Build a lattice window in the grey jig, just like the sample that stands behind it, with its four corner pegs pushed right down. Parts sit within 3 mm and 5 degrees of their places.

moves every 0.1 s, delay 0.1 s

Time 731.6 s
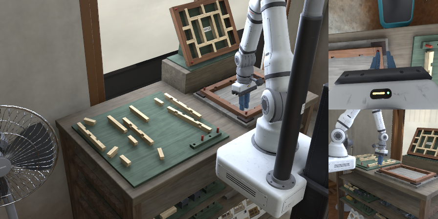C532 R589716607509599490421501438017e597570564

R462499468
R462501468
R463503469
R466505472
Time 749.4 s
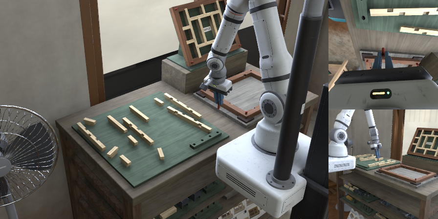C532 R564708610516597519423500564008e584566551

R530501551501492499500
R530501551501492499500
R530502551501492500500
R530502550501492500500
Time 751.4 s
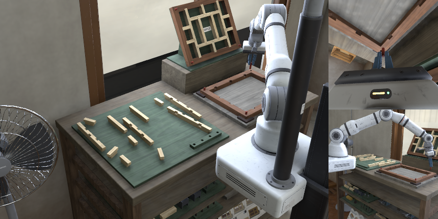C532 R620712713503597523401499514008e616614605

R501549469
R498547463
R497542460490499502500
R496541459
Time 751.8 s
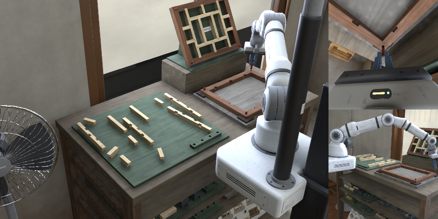C532 R622716719502597525401499513008e617621608

hold
hold
hold
hold
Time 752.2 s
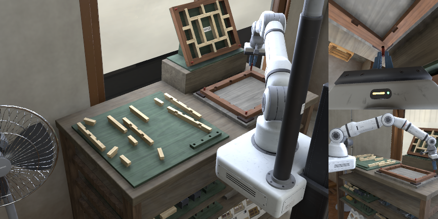C532 R622717719502597526401499512008e617622608

R496538458
hold
hold
hold
hold
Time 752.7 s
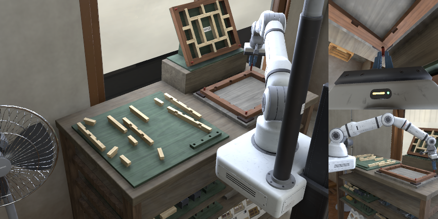C532 R622717718502597526401499512008e617621608

hold
R498538460490500503500
R498539460
R497541460
R496541461
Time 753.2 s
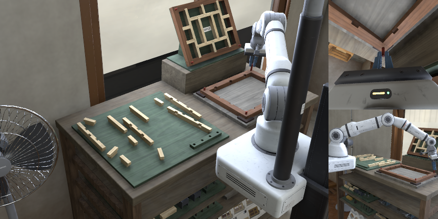C532 R623717718501597526401498512008e618621608

R496542461
R496542460
R496543459
R496542460
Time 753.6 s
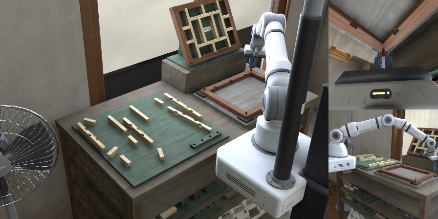C532 R622720718501597526401498512008e618622608

R496542459
R497543459
R497543459
R496543459
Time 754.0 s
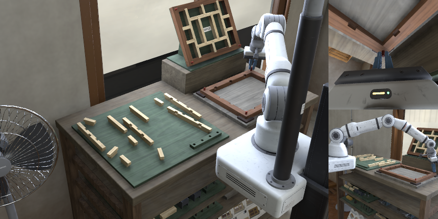C532 R622722718501596526401498512008e618624609

R496542459
hold
hold
R496538459489500502514
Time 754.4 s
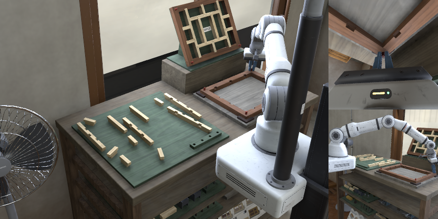C532 R622724718501596526401498512008e618625609

R496537459489500502509
hold
hold
hold
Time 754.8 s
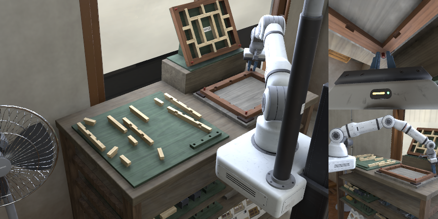C532 R622724718502597526401498512017e618625609

hold
hold
hold
R497536460
hold
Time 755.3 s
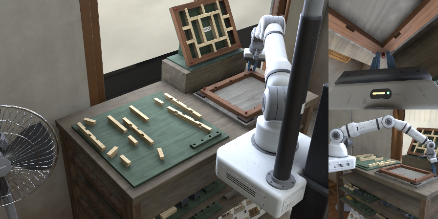C532 R622724718501597526401498512017e618625609

hold
hold
R496528460489500502508
R495519460489499502500
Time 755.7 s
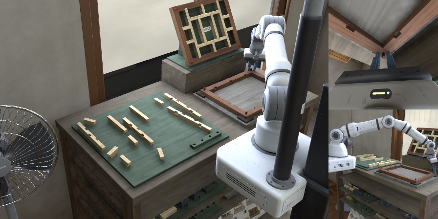C532 R623724718501597526401498512017e618625609

R488511457490497502500
R478509450490495502500
R468510445490493501500
R462512442491491501500
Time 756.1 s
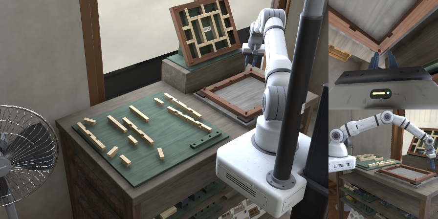C532 R617715714500597525400498508025e616617606

R459514441491491501500
R460514443491490501500
R460513445492490501500
R460513446492490500500
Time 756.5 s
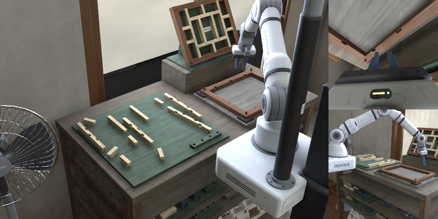C532 R600713700498598521400499494025e608603599

R460511448492490500500
R460510449493490500500
R461509450493490500500
R462507450494490500500
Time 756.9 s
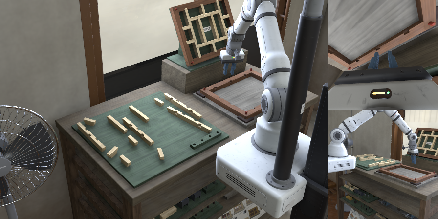C532 R583714684496599516402499480025e600594593

R462507451494490499500
R462507452494491499500
R462506453494491499500
R463506452494490499500
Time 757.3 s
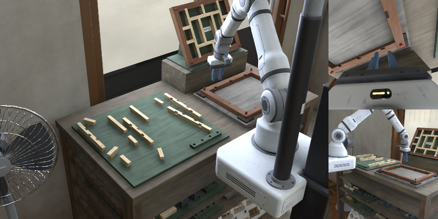C532 R566714669496599511406500467025e591588586

R463506452494490499500
R464506453494490498500
R464506453494490498500
R465507453495490498500
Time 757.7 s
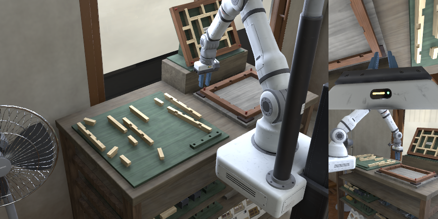C532 R549714654497600506411500454025e582584580

R465507453495491498500
R467509453495491497500
R471513458495492497500
R478517463496493498500
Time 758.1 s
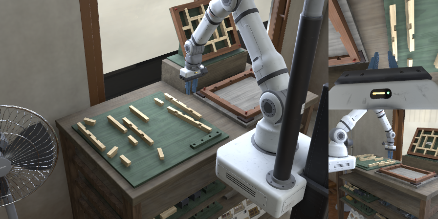C532 R532715638499600502418501442025e573583573

R489522473496496499500
R499524482497498499500
R505522489
R506516490
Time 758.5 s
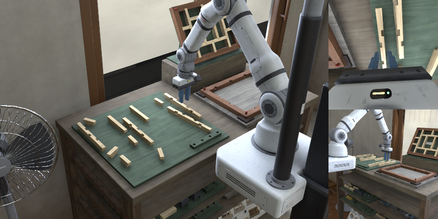C532 R526722632500600500422500438025e566586573

R507509490
R507506489
hold
hold
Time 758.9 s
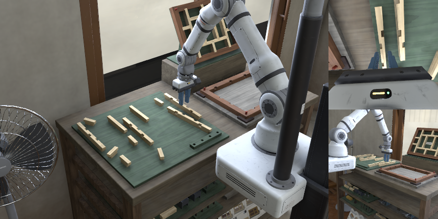C532 R526724632499600500422500438025e565588575

R507508490
R507512490
R507516490
R506518490
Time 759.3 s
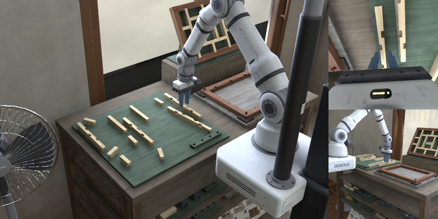C532 R526727632499600500422500438025e565589575

R506518490
R506516490
R507511490
hold
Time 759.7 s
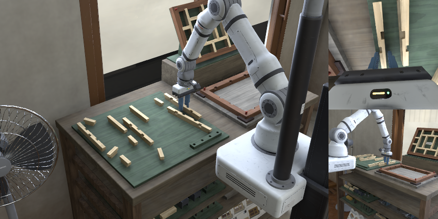C532 R526732632500600500422500438025e563592578

hold
hold
R506504489498500499474
hold
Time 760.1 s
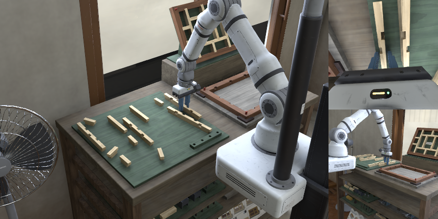C532 R526732632499600500422500438025e563592578

hold
hold
hold
hold
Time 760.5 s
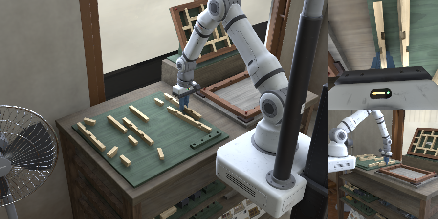C532 R526732632499600500422500438015e563592578

hold
hold
R507496490
R507487490
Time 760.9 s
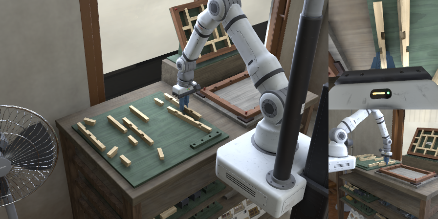C532 R526732632499600500422500438015e563592578

R510477489
R516471490
R532472493
R547479497
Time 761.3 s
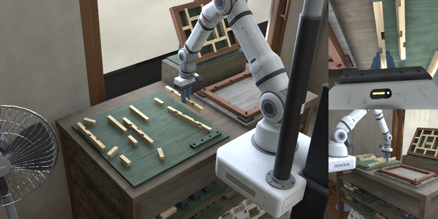C532 R528720633499600501422500438015e567586574

R555488502499500499500
R557494506
R556499510
R556501514499500500500
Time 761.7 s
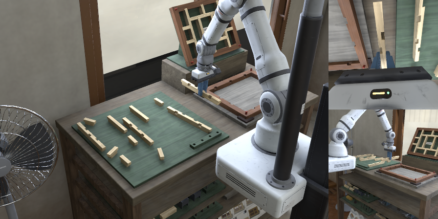C532 R550714637500600501422500438015e579579572

R555501517
R553500520
R551500522
R551501522501500500500
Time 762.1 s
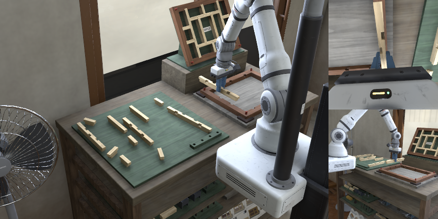C532 R572714646499600500422499438015e591580577

R551500524501500500500
R551500524
R551500525
R551500525
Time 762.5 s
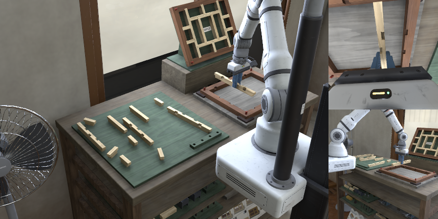C532 R592714656499600500421500438015e601583582

R551500525
R550501526
R550502527
R549503526
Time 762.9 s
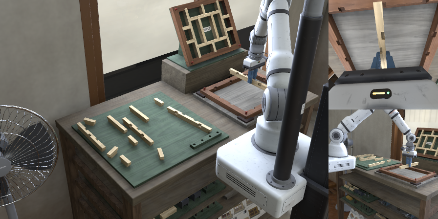C532 R613714668500600500421500438015e612589588

R545505523
R538508519
R526512512
R515516506
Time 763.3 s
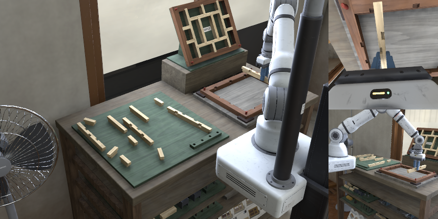C532 R630717678500600500421500438015e621598594

R507515502
R503511500
hold
hold
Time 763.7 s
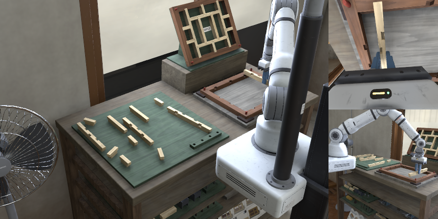C532 R632722679500600500421500438015e624603597

hold
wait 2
R502501499
hold
R502502498
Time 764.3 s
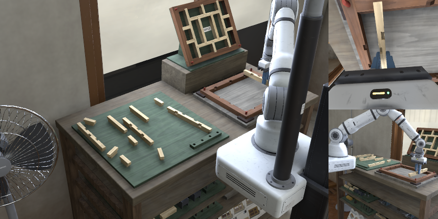C532 R632723679500600500421500438015e624603597

R501503498
R501504498
R501504499
R501504499501500501500
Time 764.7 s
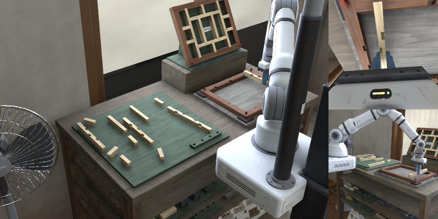C532 R632724679500600500421500438015e624604598

R501505499
R501505499501500501500
R501505499501500501500
R501504499
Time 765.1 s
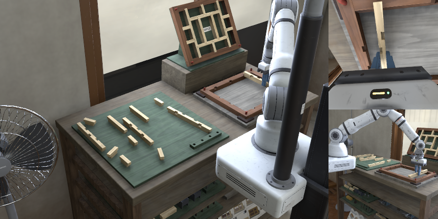C532 R632726679499600502421500438015e624605598

R501504498
hold
R502501497
R502501497
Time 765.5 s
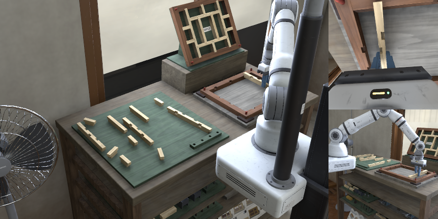C532 R632727679499600502421500438015e624605599

R502503498499500500500
R501505499
R501506499
R501505499
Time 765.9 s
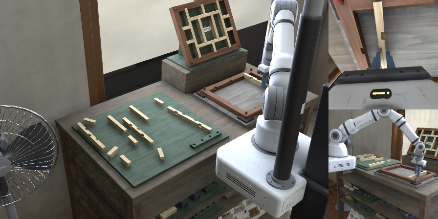C532 R633728679500600501421500438015e624606599

R501505499
hold
R501502498
hold
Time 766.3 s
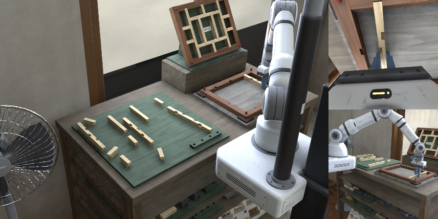C532 R632730679500600500421500438015e624607600

hold
R501501499500500501515
R501501499500500501508
hold
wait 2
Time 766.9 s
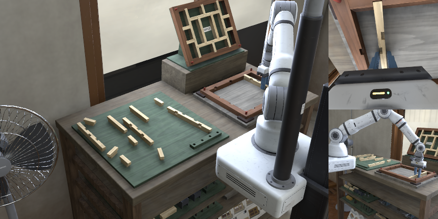C532 R632730679500600500421500438023e624608600

hold
R501493498
R500484498
R497474495501499500503
R491470491
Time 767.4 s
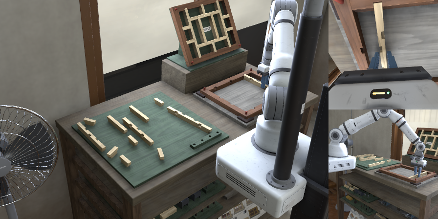C532 R632727679500600500421500439023e624606599

R478473482500499500500
R466479474
R459487469500498501500
R458493468500498501500
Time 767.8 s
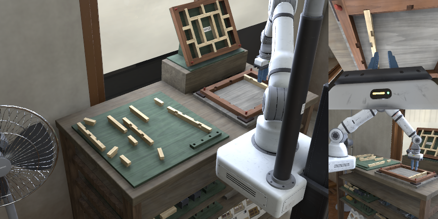C532 R623716672500600501422501438026e618594592

R458498467499498501500
R457499467
R457500467500498501500
R458500467500498500500
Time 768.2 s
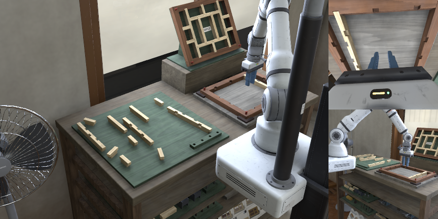C532 R605714659500600501423501436026e609585584

R458500467500498500500
R457500467500498501500
R457500467
R457500467499498501500
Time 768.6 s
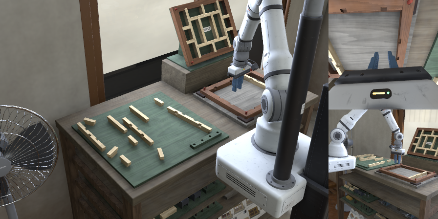C532 R587714645501600501425501434026e599579577

R457500468
R457500468
R458500467500498501500
R458500467
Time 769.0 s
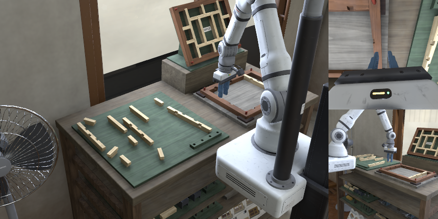C532 R568714632500600501426501432026e590575570

R457500467500498501500
R456501468
R456502467499498500500
R458504468
